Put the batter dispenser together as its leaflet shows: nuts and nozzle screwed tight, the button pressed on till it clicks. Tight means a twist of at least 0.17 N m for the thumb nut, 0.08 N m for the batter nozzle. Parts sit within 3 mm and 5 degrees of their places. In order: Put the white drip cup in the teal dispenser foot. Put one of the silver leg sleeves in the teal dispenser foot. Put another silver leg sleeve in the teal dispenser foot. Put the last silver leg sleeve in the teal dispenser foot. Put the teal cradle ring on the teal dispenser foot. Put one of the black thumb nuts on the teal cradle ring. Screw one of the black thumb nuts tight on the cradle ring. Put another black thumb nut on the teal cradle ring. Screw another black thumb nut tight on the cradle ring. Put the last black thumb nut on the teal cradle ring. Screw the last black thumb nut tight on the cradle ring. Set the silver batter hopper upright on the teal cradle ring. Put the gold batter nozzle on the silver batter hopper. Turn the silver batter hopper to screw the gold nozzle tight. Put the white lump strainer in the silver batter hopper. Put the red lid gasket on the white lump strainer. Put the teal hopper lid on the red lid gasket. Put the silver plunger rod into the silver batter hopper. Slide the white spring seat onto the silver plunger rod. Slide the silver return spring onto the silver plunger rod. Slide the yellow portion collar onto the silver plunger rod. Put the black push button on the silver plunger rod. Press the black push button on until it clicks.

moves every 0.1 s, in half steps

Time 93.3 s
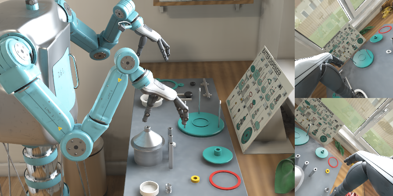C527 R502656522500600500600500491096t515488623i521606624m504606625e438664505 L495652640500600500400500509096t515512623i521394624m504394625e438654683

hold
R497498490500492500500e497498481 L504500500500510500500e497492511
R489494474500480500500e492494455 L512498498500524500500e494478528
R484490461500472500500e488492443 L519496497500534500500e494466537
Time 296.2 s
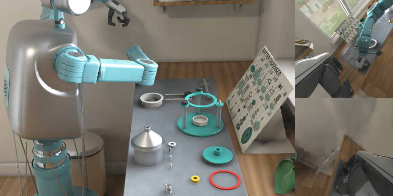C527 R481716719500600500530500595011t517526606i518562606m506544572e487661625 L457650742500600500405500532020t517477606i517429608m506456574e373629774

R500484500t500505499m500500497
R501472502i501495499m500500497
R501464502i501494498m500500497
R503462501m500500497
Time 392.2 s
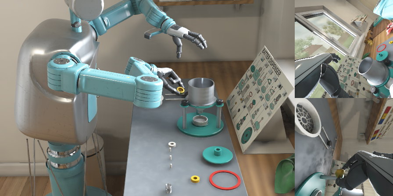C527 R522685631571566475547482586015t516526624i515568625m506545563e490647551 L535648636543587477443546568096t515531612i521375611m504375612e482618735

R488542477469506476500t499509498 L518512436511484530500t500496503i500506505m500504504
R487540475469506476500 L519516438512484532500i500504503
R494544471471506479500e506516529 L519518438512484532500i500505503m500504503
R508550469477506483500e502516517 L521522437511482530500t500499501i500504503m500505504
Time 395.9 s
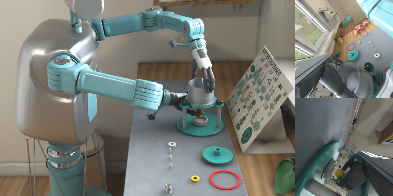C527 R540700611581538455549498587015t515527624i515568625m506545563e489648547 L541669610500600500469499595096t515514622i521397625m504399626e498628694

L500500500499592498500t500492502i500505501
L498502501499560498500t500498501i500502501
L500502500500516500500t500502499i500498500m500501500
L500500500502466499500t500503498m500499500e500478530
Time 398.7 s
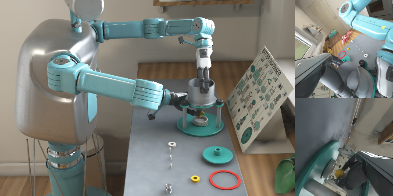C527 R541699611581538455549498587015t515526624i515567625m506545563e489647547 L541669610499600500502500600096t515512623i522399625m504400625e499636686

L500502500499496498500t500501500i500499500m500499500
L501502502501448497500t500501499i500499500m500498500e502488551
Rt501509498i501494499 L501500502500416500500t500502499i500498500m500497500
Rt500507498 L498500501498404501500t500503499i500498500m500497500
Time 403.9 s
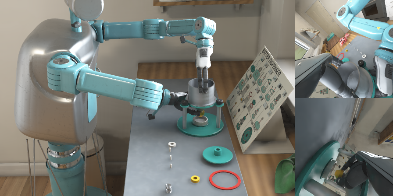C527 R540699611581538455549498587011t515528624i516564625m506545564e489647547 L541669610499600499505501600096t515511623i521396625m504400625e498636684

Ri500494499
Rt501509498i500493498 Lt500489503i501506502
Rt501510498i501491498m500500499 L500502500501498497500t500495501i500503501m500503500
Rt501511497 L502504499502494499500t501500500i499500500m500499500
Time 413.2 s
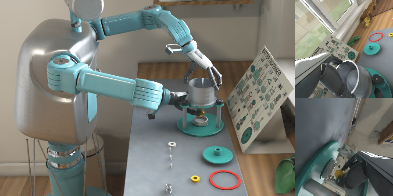C527 R540699611581538455549498587015t515526625i515567626m506545563e489647547 L542670610499600500408499539096t515518620i521387621m504388623e497623690

L502500499500388500500t500493503i500510504m500506503
L499500498500388500500t500489504i500518505m500511503e485510397
L497500499500406500500t500488503m500513502
Lt500497501i500502501m500499500
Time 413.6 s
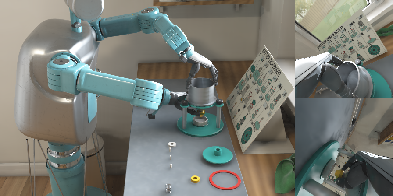C527 R540699611581538455549498587014t515527625i515567626m506545562e489647547 L542669610500600499406500465096t515510623i522398625m504398625e494623671

L498502501503504501500t501498501i499499501m500496500
L498500501501558502500t502495502i498504502m500497500
L499500498501594502500m500501500e519500592
L499500498500610500500t499492502i500509503m500503501
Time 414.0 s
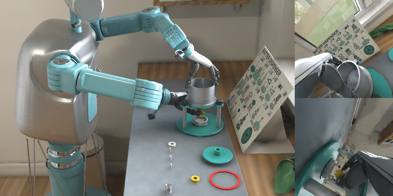C527 R540699611581538455549498587015t515527625i515567626m506545562e489647547 L542669610500600500400500495096t517510624i520394624m504395625e496623680

L499502498498612501500t497490502i501512503m500506500
L497502499499610503500t496490502e508530571
L497502499499608503500m500503500
L499502498500604500500i501509503
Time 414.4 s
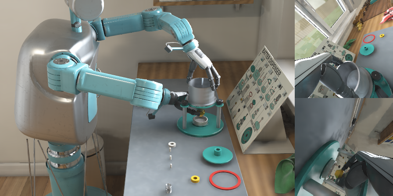C527 R540699611581538455549498587015t515526625i515567626m506545563e489647547 L541669610500600501427499568096t515509624i521396625m504398625e498628694

R502500499 L500502500498600501500
L500502500498598501500
L499502498500598500500t500491502
L498502496500572500500t500496501i500504501m500501500
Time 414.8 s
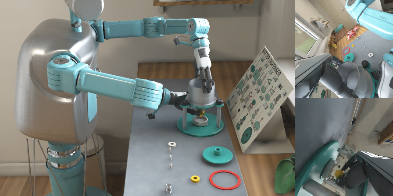C527 R540699611581538455549498587015t515526625i515567626m506545563e489647547 L542669610501600500490500599096t514510624i521396625m504398625e499636689

Rt501513497i502488497 L499502498500528500500t500499500i500499500m500499500
L500502500502474499500t499500500i500497499m500498500e501494524
L503504501503430501500t498500500i500497499m500497500
L500502500500408500500t500501500i500497499m500497500
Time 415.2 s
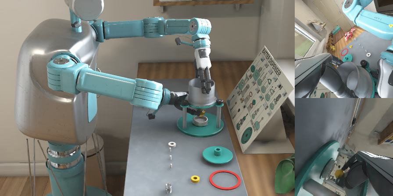C527 R540699611581538455549498587015t515526625i515567626m506545563e489647547 L542669610500600501479499598096t514512623i521393624m504397626e499635691

L500500500500402500500t500502499i500497498m500495499e496460536
L500500500498402501500t501507496i500490494m500493497
L502500499498398501500t500505497i500490494
L500500500500394500500i500490493
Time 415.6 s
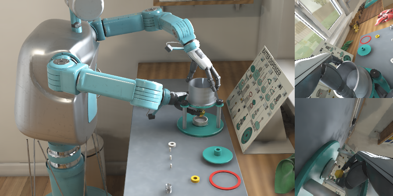C527 R540699611581537455549498587015t515527625i515567626m506545562e489647547 L542669610500600501420499559096t515518620i521388622m504390623e498627693

L500500500500392500500i500495496e490462433
L502500499499390498500t500489505i500512505m500504502
L502498499499388498500t500488504i500514507m500509503
L499500498500398500500t500487503i500513506m500512502
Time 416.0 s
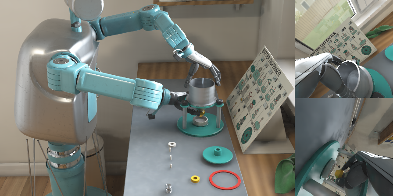C527 R540699611581537455549498587015t515527625i515567626m506545562e489647547 L542669610500600499401500484096t515511623i521392623m504393624e495622677

L497500499503440501500t501499500i500512502m500511501
L498502501503492501500i499500500m500496500
L500500500501550502500t502497501i499501500m500496500e512492548
L499500498498592501500t501490503i499501501m500497500
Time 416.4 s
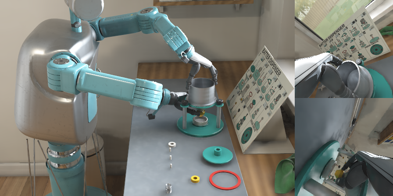C527 R540699611581537455549498587014t515527625i515567626m506545562e489647547 L542669610500600501404500473096t515510623i521395624m504395625e494622673

L498500501498608501500t500491502i500505502m500501500
L498502501501610502500t498488503i500509503m500506501e513520593
L500502500501610502500t497489502i501511503
R501498497 L499502498499608503500t496490502i501512503
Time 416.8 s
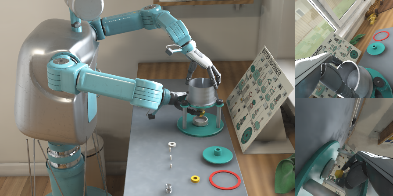C527 R540699611581537455549498587015t515526625i515567626m506545563e489647547 L542669610500600501413500549096t516508624i520394624m504397626e498625692

L499502498498604501500t497489502i501511503
L499502498498602501500i501509503
L499502498498600501500
L499502498499600503500
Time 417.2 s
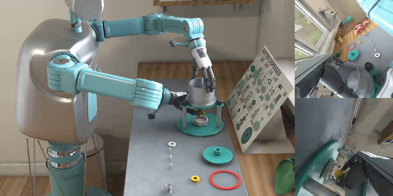C527 R540699611581537455549498587015t515526625i515567626m506545563e489647547 L542669610501600501469500595096t515509624i521395624m504398626e499634693

L499504498498578501500t499494502i500505502m500501500
Lt500499500i499500500m500499500
L499504498502488499500t500499500i500499499m500498500e500494513
L500504500503440501500t499500500i501498499m500497500
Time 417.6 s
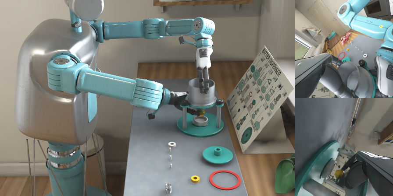C527 R540699611581537455549498587015t515526625i515567626m506545563e489647547 L542669610501600500497500600096t514511623i520395624m504397626e499635687

L500502500501412502500i500497498m500497500
L501502502500404500500t501501500i500495497m500497499
L501504502500402500500t501507497i499493496m500494497e494454514
L501504502500400500500t502508496i499489492m500494497
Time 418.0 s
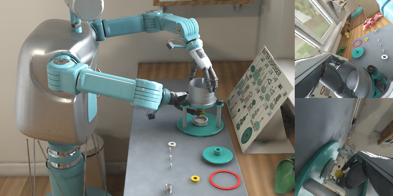C527 R540699611581537455549498587015t515526625i515567626m506545562e489647547 L541669610500600501436499577096t514514622i522392623m504393625e498628695

L501502502500396500500t501505498
L502498499500392500500t501500499i500493493
L501496497499390498500t500494503i501501501m500502501e488470416
L499496498499388498500t500486504i500508506m500508503e486494404
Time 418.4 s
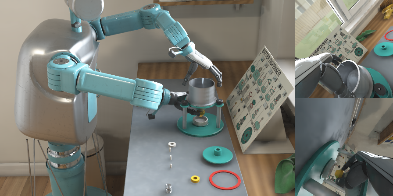C527 R540699611581537455549498587015t515526625i515567626m506545562e489647547 L542669610500600500401500510096t515517621i521383616m504389623e496621684

L500498500500392500500m500512502
L497502499500428500500t500489502i500511506m500512501
L497500499502476499500t500506498i500512504m500506500
L500500500501534502500t501508497i500512502m500500501
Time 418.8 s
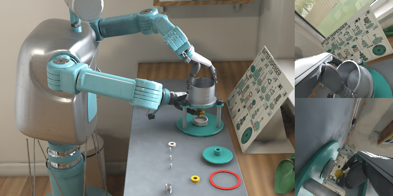C527 R540699611581537455549498587015t515526625i515567626m506545562e489647547 L542669611501600500408500460096t514509623i521395624m504399625e494623670

L499500498501580502500t501504499i500499500m500502501
L496500497500604500500t501497501i500498500m500502500
L496500497498610501500t500491502i500502501m500504500e514514592
L496500497499610503500m501505500
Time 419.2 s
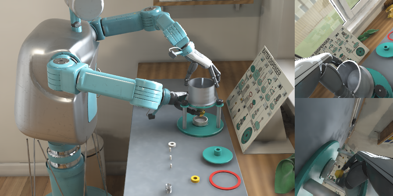C527 R540699611581537455549498587015t515526625i515567626m506545562e489647547 L542669611500600500403500526096t515510623i520394624m503400625e497624688

L496502497501608502500t500497500i501504501m501503500
L496504497501604502500t499497501i502504501m501503500
L497504499499600503500t499496501i502505501
L496506500499600503500t497495501
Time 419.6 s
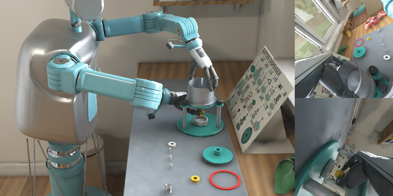C527 R540699611581537455549498587015t515526625i515567626m506545563e489647547 L542668610501600500448500585096t516510623i520396625m504401625e498632695

L496506502501600502500i501503501
L496504500501590502500
L496504500501554502500t499495501
L496504500501520502500
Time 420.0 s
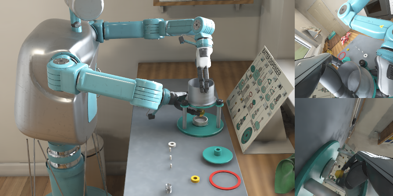C527 R540699611581537455549498587015t515526625i515567626m506546563e489647547 L542669610501600499503501600096t515510623i520396625m504401625e498636685

hold
L496504502
Lt500497501i501502501m500502501
L498506501501498502500t500499500i500501500m500501500
L498506501501482502500t500501500i500499500m500499500
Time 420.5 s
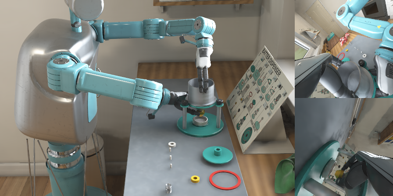C527 R540699611581537455549498587015t515526625i515567626m506546563e489647547 L542669610501600499504501600096t514510623i520396625m503400625e498636685

L499504503502446504500t500501500i500498500e503490548
L499502503501416502500t501502500i500497499m500498500
L500500500500404500500t501502500i500498499m500498500
L500502500500402500500t501506498i500494496m500494499
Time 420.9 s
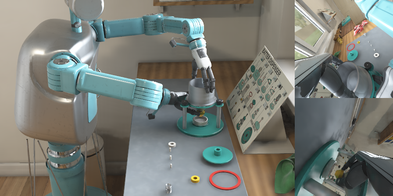C527 R540699611581537455549498587015t515526625i515567626m506545563e489647547 L541669610500600501455500589096t515513623i521393624m504397625e499632695

L501502502498398501500t501507497i500493495m500490497
L502502504500396500500t500505497i500488491m500492497e493454470
L502500499500392500500t500501499i500491493m500496498
L501498497500390500500i500499499m500501500
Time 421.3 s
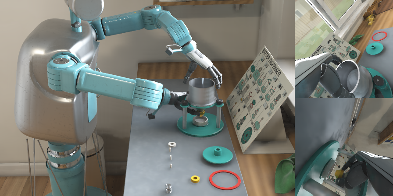C527 R540699611581537455549498587015t515526625i515567626m506545563e489647547 L542669611500600500406499534096t515518620i521383617m504388622e497624689

L500500500500388500500t500496502i500509506m500507503
L500500500500388500500t500494503i500510507m500512503e478492394
L497500499502418499500t500490504i500511506m500511502
L496498497502466499500t500488503i500512504
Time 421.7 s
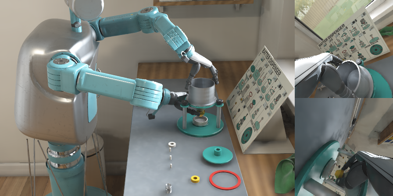C527 R540699611581538455549498587015t515526625i515567626m506545563e489647547 L542669610500600500408500462096t515513623i521392623m504398625e494622671

L499500498500524500500t500492501i500512502m500501500
R502498499 L502500499500574500500t501499500i500499499m500502500
L499500498501602502500t499497501i501499500m501505500e518498594
L497500499500610500500t498492502i501501501m501506500
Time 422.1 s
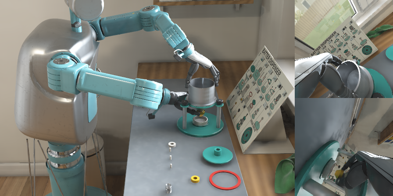C527 R540699611581537455549498587015t515526625i515567626m506545563e489647547 L542669610500600500400500502096t516510623i521395624m503399625e496622682

L497500499500610500500i500504502m501505501
L499500498498608501500t498489503i500508503m501508501
L498500496498606501500
L499502498500602500500
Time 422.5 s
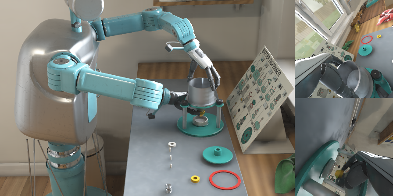C527 R540699611581537455549498587015t515526625i515567626m506545563e489647547 L542669610500600500431500572096t515510624i521395624m503399625e498629695

L499502498500598500500i500508502
L499502498501598502500
R502498499 L499502498501594502500t500490503i500505502m501505500
L497504499500560500500t500496501i500501500m500502500
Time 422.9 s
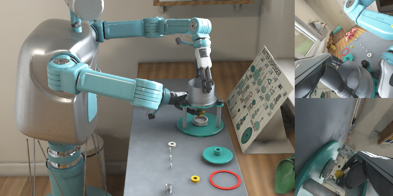C527 R540699611581537455549498587015t515526625i515567626m506545563e489647547 L542669610499600500493500600096t515511623i521396625m503400625e499635687

L496504500499516498500t500501500i500499500m500499500
L498504501502466499500i500498499m500498500e500492538
L501504502502428499500t500501500i500498499m501498500
L501502502502408499500i500496498m500498500
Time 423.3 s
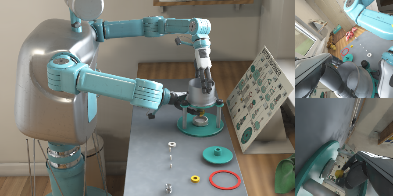C527 R540699611581537455549498587015t515526625i515567626m506545563e489647547 L542669610500600500477500597096t514514622i521394624m503398625e499634691

L501502502500404500500t500505497i500494496m500494499
Rt502514496i501489497 L504502503500402500500t500505497i499490494m500491497
L504502503500398500500t500504498i499489493m501493498e492452481
L501500502500394500500t501501500i500489492
